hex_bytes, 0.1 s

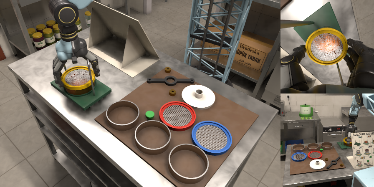R -260 638 772, -2 100 0, -96 -2 -27, 130, tips 0 -79 176, 30 68 178, 0 75 178, -30 70 178. Base. Camera 718, 0 69 72, 100 1 0

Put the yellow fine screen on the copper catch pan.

80380280A8008008003D7800800800800800800800800800800800800800800800
